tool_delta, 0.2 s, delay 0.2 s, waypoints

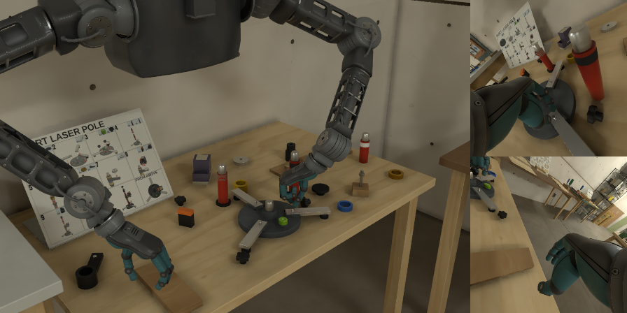R -201 683 867, 0 100 0, 99 0 -16, 48, tips 15 15 124, 21 78 126, 4 78 125, -12 79 121. L 151 747 1274, 0 100 0, 98 0 -20, 0, tips 6 -40 123, 26 -54 122, 7 -45 69, -10 -43 61. Base. Camera 805, -1 42 91, 100 2 0

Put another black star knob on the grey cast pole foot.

R500500500500500501499t500499500i500500500r500499500 L500500500500500500509t489510502i508490503m500500499r500500500 B500500500
